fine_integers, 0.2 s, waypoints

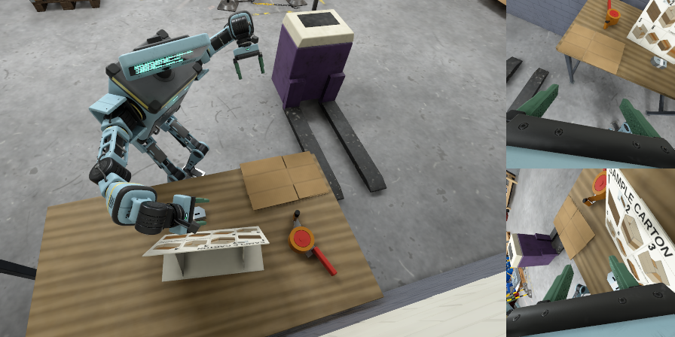R 632 -431 330, 26 60 -76, 33 -80 -51, 64. L 435 260 354, 52 -37 -77, -58 -82 0, 110. Base. Camera 892 -652 1115, -21 49 -84, 88 48 5
63150,-43120,32988,-24722,-3117,-4772,6416,43465,25996,35387,26466,-8373,9556,11000,0,0,0

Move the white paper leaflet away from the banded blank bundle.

63106,-43118,33024,-24720,-3113,-4780,6416,43381,25988,35351,26474,-8376,9546,11000,-704,-3310,304
